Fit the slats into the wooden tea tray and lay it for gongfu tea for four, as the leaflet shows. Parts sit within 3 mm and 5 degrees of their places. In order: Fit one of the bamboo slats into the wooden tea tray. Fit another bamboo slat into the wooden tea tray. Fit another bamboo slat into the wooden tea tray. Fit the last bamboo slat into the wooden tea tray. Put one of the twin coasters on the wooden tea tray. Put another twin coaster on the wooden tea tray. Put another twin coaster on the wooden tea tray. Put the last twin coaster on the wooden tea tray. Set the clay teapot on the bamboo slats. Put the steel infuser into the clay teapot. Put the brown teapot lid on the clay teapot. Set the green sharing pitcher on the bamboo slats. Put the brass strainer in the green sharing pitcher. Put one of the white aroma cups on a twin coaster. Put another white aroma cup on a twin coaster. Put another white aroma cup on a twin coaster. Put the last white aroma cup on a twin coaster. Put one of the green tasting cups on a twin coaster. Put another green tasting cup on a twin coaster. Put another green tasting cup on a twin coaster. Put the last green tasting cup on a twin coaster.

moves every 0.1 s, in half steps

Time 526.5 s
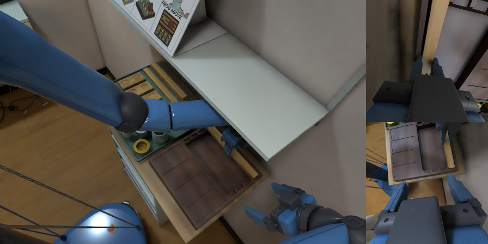C555 R558658300463577552581499559094e504614246 L551688352501600499419501441023e472619340

hold
R503502501
hold
hold
L497510499
L497504499
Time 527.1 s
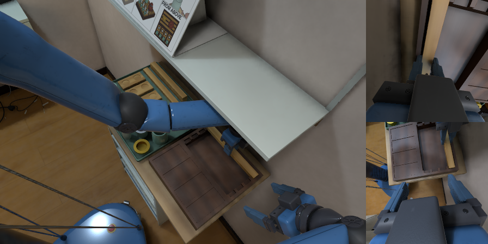C555 R558658300463577552581499559094e504614246 L551688352501600499419501441023e472619340

L497498499
L497494499
hold
L497494499
hold
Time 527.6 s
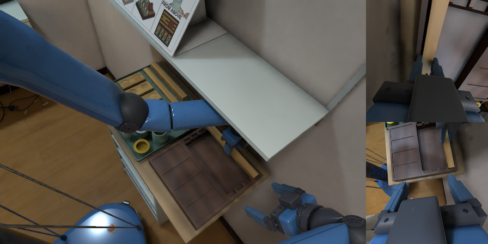C555 R559658300462576552581500559094e504614246 L551687352501600499419500441023e472619340

hold
L497502499501500502490
L497508499
L499512496
L499516496
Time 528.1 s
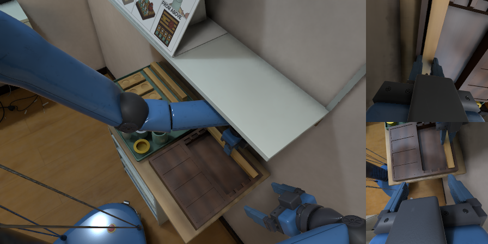C555 R558658300463577552581499559094e504614246 L551688352501600500419501441023e472619340

L497524497
L497530497497500503500
L497532497
hold
hold
